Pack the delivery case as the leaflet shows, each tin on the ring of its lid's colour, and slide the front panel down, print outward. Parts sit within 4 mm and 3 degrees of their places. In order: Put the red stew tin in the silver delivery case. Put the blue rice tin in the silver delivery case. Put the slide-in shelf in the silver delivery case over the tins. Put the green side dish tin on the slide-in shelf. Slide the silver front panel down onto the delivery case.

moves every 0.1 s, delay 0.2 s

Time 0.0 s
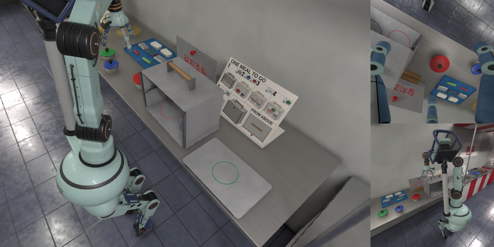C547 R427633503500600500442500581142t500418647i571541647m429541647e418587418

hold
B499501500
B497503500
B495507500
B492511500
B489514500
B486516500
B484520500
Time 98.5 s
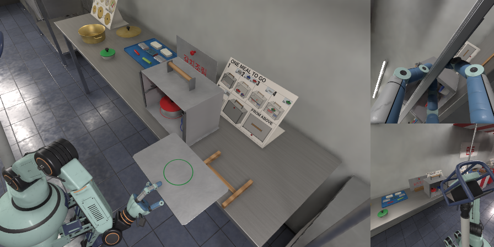C547 R474701360571453553537588529024t500494646i523515648m477515647e389662366

B498537500
B498538500
B498539500
B499539500
B499539501
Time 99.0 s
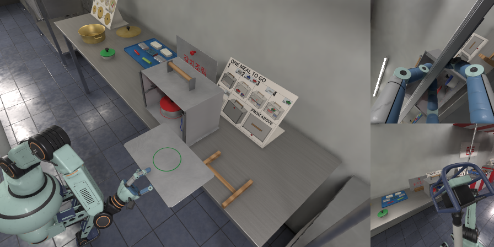C547 R461701376571453553537588529024t500494646i523515648m477515647e376662382

B499539501
B498538500
B498536500
B499534500
B499534500
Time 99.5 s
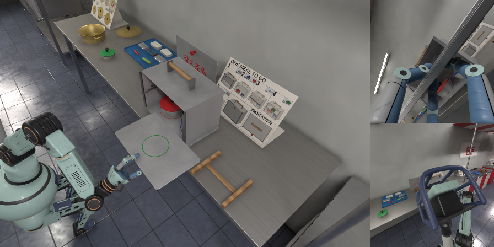C547 R448701393571453553537588529024t500494646i523515648m477515647e363662399

B499532500
B499530500
B499526500
B499524500
B499521500
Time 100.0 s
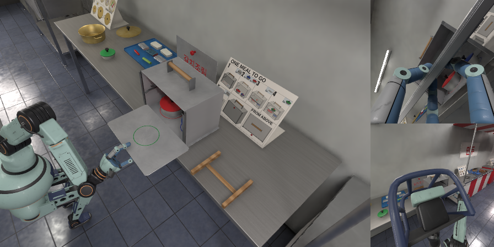C547 R438701406571453553537588529024t500494646i523515648m477515647e353662412

B499519500
B499515500
B500512500
B500508500
B500504500
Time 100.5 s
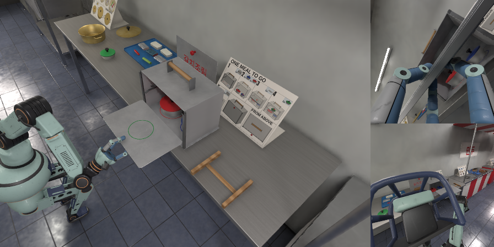C547 R431701414571453553537588529024t500494646i523515648m477515647e347662419

hold
hold
hold
hold
R499499502
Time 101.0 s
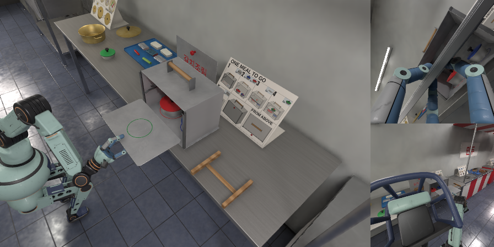C547 R430701415571453553537588529024t500494646i523515648m477515647e347662420

R498499505
R496500509
R495500512
R495500514
R496499516
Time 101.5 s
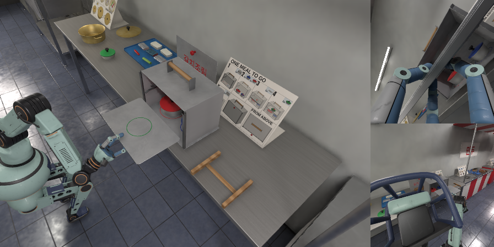C547 R429701419571453553537588529024t500494646i523515648m477515647e346661422

R497499518
R499499518
R502500515
R504500513500500500500
R505500509
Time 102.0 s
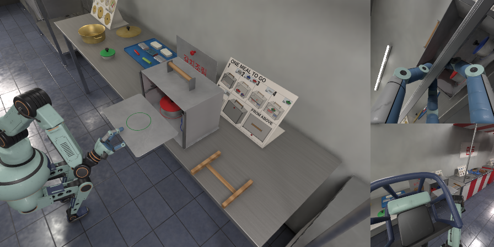C547 R428701428571453553537588529024t500494646i523515648m477515647e345659427

R504500506
hold
R501499501
hold
hold
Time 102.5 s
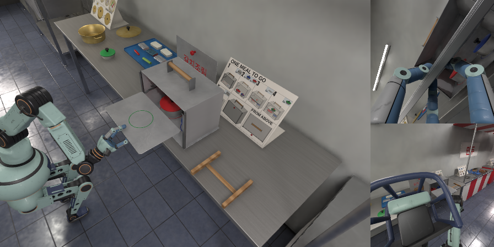C547 R430701431571454553536589529024t500494646i523515648m477515647e346659429

hold
R501499500
R502499500500501499500
R503499501
R503499502501500499500
R504500502
R504500502
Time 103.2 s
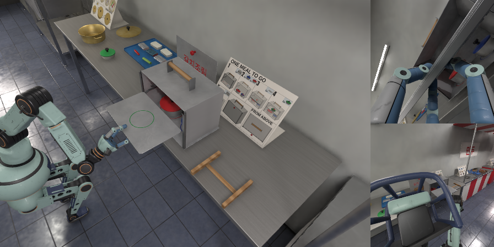C547 R431701431572454552537589528024t500494646i523515648m477515647e346659429

R503500503
R502500503
R503500503
R504499503
R504499503
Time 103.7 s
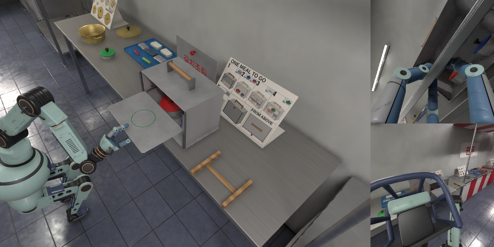C547 R433701432571454552537589528024t500494646i523515648m477515647e347660430

R504499503
R504499503
R503499503
R504499504
R505499504
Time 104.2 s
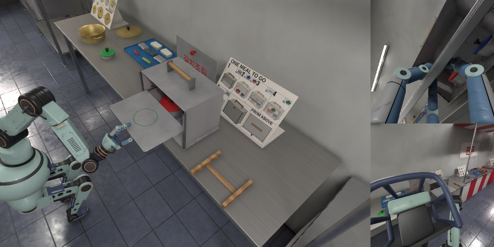C547 R435701434572454552537589528024t500494646i523515648m477515647e347660431

R505499504
R504499503
R504499503
R505500503
R505500503
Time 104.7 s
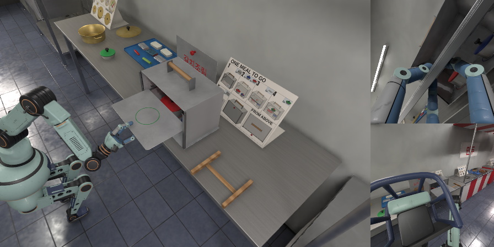C547 R437701436571454552537589528024t500494646i523515648m477515647e348661432

R504500504
R504499504
R504499504
R504499504
R504499503
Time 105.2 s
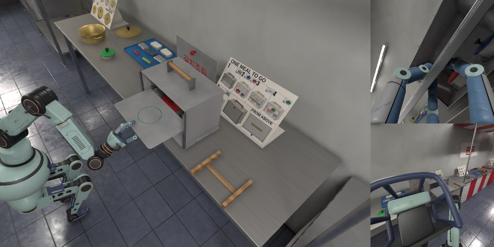C547 R440701438571454552537589528024t500494646i523515648m477515647e349662432

R504499503
R504499503
R505499503
R505499503
R505499504
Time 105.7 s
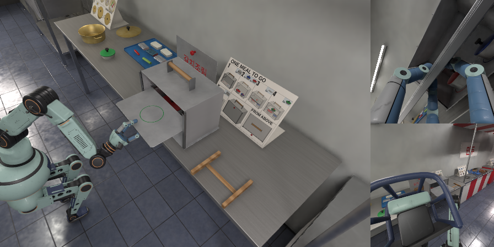C547 R442701439572454552537589528024t500494646i523515648m477515647e350663433

R505499504
R504499504
R504500503
R504500503
R505500503
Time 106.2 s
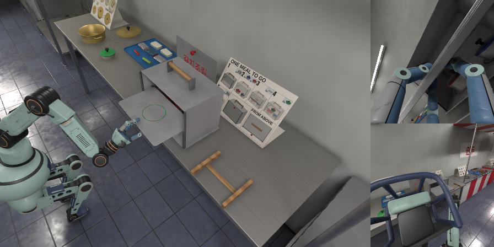C547 R445701441571454552537589528024t500494646i523515648m477515647e350663434

R505499503
R504499503
R504500504
R505500504
R505499503
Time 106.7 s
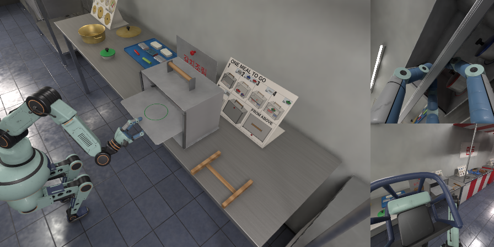C547 R447701443571454552537589528024t500494646i523515648m477515647e351664435

R504499503
R504499503
R504499503
R504499504
R504499504
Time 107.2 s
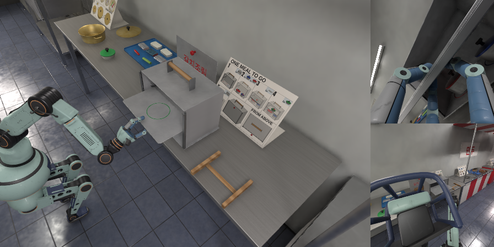C547 R450701445571454552537589528024t500494646i523515648m477515647e352665436

R504499504
R504499503
R503499502
hold
hold
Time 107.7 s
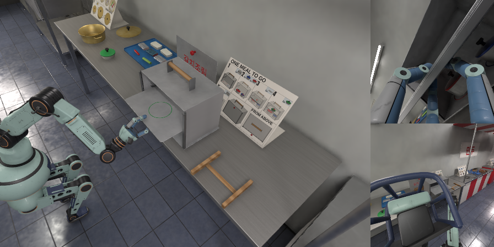C547 R452701446571454552537589528024t500494646i523515648m477515647e353666436

hold
R500500501
R502499501
R503499502
R503499503
R504500504
R504500504
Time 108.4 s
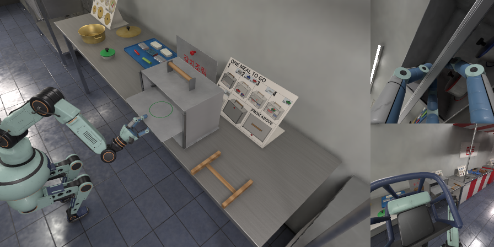C547 R453701447571454552537589528024t500494646i523515648m477515647e353667437

R504500504
R504499504
R505499504
R505499504
R505499503
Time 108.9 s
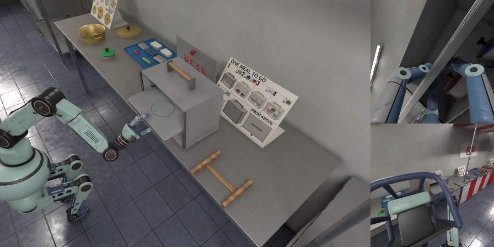C547 R455701449572454552537589528024t500494646i523515648m477515647e354668438

R505499503
R505499503
R504499504
R504499503
R504500503
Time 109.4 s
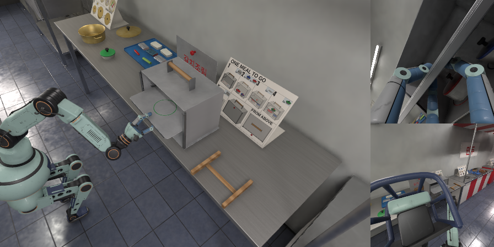C547 R458701451571454552537589528024t500494646i523515648m477515647e355669438

R504500503
R505499503
R505499503
R504500504
R504500504
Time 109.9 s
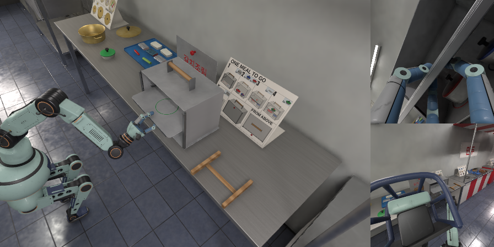C547 R461701453571454552537589528024t500494646i523515648m477515647e356670439

R504499504
R505499504
R505499504
R505499504
R504499503
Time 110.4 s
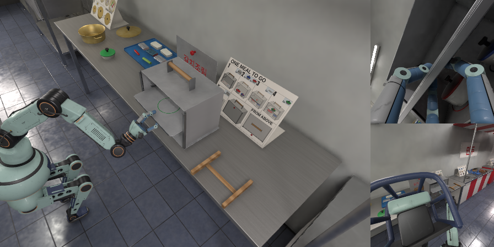C547 R464701455571454552537589528024t500494646i523514648m477515647e357672440

R504500503
R504500503
R505500504
R505500504
R504500504
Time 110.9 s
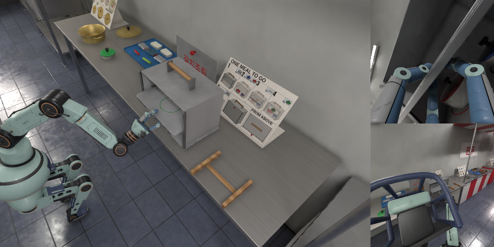C547 R466701457571454552537589528024t500494646i523514648m477515647e358673441

R504499504
R504499504
R505499503
R505499503
R504500503
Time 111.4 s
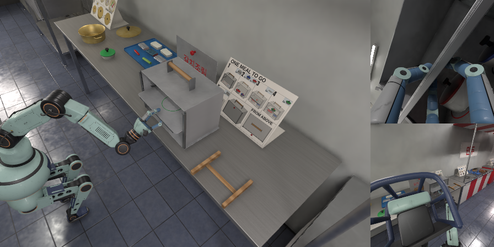C547 R468701459571454552537589528024t500494646i523514648m477514647e359674441

R504500503
R504499503
R504499503
R504500503
R505500503
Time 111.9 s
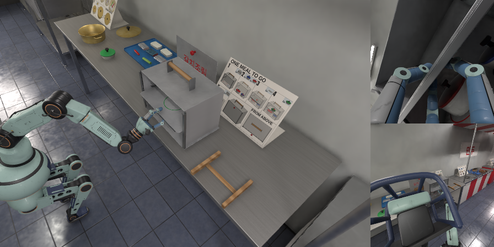C547 R471701460571454552537589528024t500494646i523514648m477514647e360676442

R505500504
R505500504
R504500504
R505500504
R505500504
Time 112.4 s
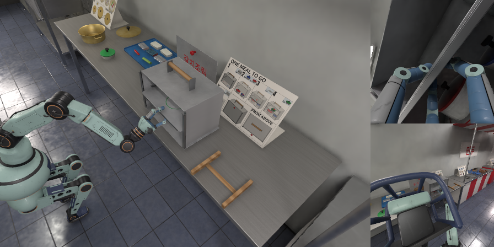C547 R473701462571454552537589528024t500494646i523514648m477514647e361678443

R505500503
R504500503t500505497i501499499m500499500
R504500503t500507495i502499498m500498499
R504500504t500510493i503499498m500497499
R504501504t500512493i503497498m500495499
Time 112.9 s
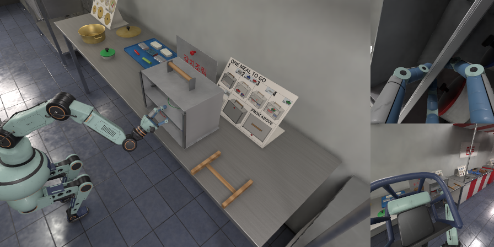C547 R476701464571454552537589528024t500494646i523514647m477515647e362679443

R504501503t500513492i502496499m500493499
R499500499t500513493i500494500m499491500
R498501498
hold
hold
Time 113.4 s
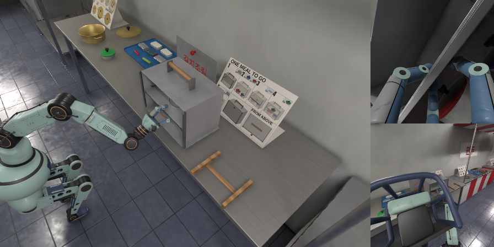C547 R476701465571453552537588528025t500495645i525515646m477515647e362680443

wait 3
R501500500
R502500501
R502500502
R502500502t500504498i498498501m500498500
R502500502t500506497i496497501m500496499
R502500502t500508496i495497501m500494499
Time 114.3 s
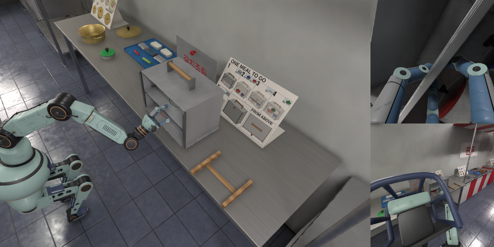C547 R477701465571454552537589528025t500494645i525514646m477515647e362680444

R502500501t500510495i495495500m500493498
R502500501t500512493i495493498m500491497
R502500501t500514492i498492497m500490497
R502500502
hold
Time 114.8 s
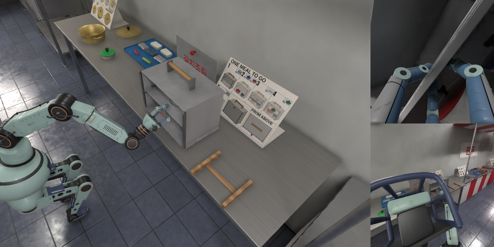C547 R478701466571453552537589528023t500494645i521515648m477515646e362681444

R502500501
R502501502
R502501502t500504498i503498500m501498502
R503500502t500506496i505498500m503497501
R503500503t500508495i506497500m504496501
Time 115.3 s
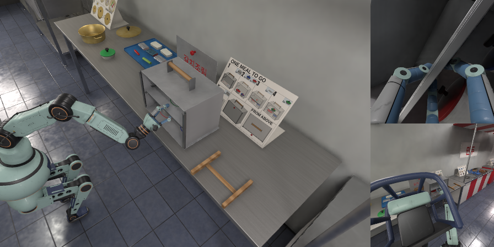C547 R479701466571453552537588528023t500494646i521514646m477514645e363682444

R503500502t500511493i506496500m503494501
Rt500513492i504495500m501493500
R503500501t500515492i501494500m499491499
R503500502
hold
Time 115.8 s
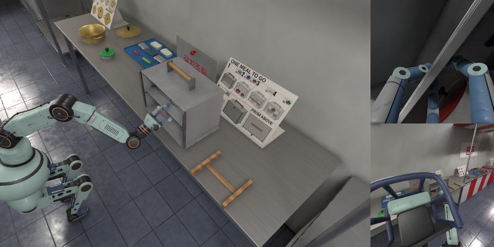C547 R479701467571453552537588529025t500494645i526514647m479515647e363682444

hold
Rt500494499i495498499m497497498
Ri492497499m495496498
Rt500494499i491497498m493495498
Rt500494499i492498499
R499499500500500500500t500494499i498499500m496497501
Rt500491501i503501501m501498502
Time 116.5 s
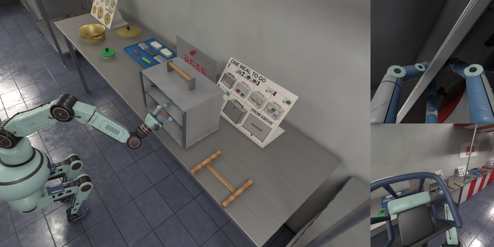C547 R480701468571453552537588529026t500487644i518512646m474512645e363683444

Rt500489502i506501501m506499501
Rt500488502m507502501
Rt500490501i503501500m509503500
Ri503501500m508502500
Ri503500500m504500499
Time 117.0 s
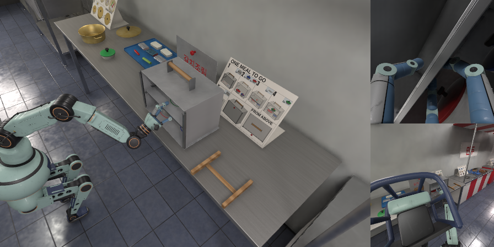C547 R480701468571454552537589528037t500471646i522514647m479514647e363683444

Ri504499500m497498499
R500500499i503498500m495498500
R499501498i501497500m493498500
R497503497i498497500m492498500
R495505496i495497499m491498499
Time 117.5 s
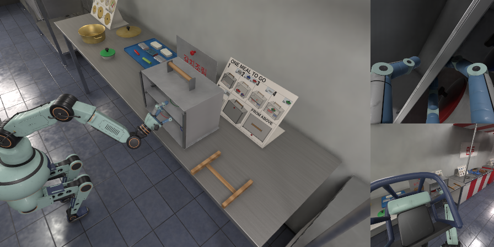C547 R480701467571453552537589529041t500469646i526513647m479514647e363683444

R493507495i496500500m498500500
R491508494t500499501i499502500m503501500
R489509493
R488507492499500501500
R487505491498500501500m502500500
